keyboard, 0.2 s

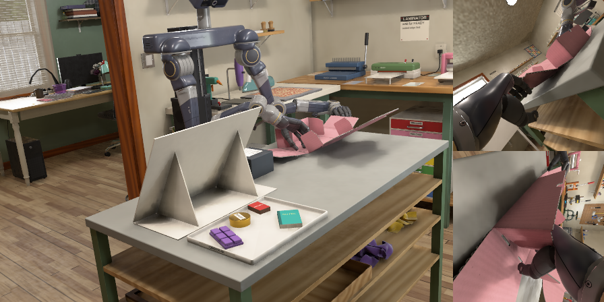R 252 515 1830, 41 76 -50, 72 7 70, 42, tips 16 15 124, 19 68 124, 4 78 125, -13 70 122, -27 73 109. L 489 527 2152, 10 62 -78, 13 77 62, 41, tips 15 -19 124, 21 -74 125, 4 -75 125, -13 -75 122, -27 -77 109. Base. Camera 1385, -2 27 96, 100 9 0

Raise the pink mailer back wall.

R> middle 0 -1 -1 ring 0 -1 0 little 0 -1 0 L> a8 r38 s13 e7 index 0 -1 0
